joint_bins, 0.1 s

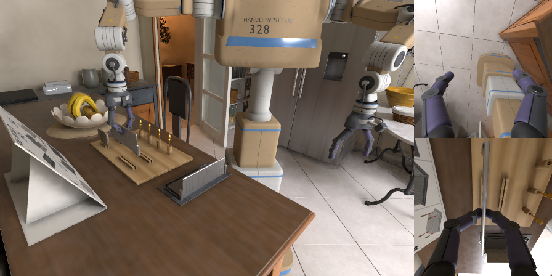R joints 87 83 -120 92 -56 -2 -33, 252 -568 149, 1 0 -100, -66 75 -1, 0, tips 0 -7 145, 0 7 146. L joints 81 20 -112 81 -64 -6 -110, 398 203 131, 0 0 -100, 13 -99 0, 113, tips 0 65 146, 0 -65 147. Torso joints 700. Base. Camera 1036 -315 481, -91 6 -42, 6 100 3

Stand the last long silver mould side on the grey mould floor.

130 130 130 129 124 128 128 0 128 128 128 128 128 128 128 128 128 128 128 128 128 228 128 128 128 128 128 128 128 128 128 128
